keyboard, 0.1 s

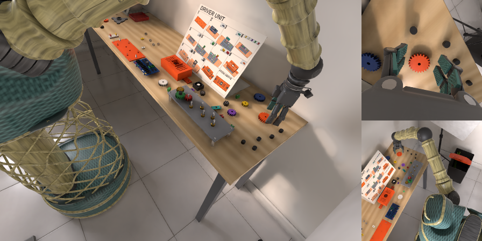R 430 532 520, 0 100 0, -37 0 -93, 75. Base. Camera 568, 5 75 66, 100 -7 0

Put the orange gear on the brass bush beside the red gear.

> d1 f4
